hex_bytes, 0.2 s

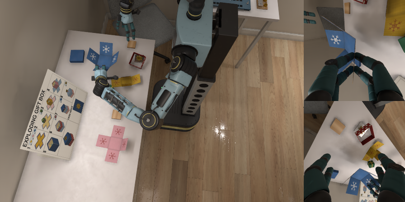R -130 1097 868, -9 96 -27, 55 -18 -82, 108, tips 19 -62 131, 19 62 131, -19 62 131, -19 -62 131. L -266 1149 644, -18 58 79, -3 80 -59, 0, tips 19 6 131, 19 -5 131, -19 -7 131, -19 4 131. Base. Camera 2118, 2 93 37, 100 -2 0

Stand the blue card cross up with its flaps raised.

8578D08EC8338716C707C8008008008008008008008008008008008007E586879F8297F2809FFF800800800800800800800800800800800800800800800
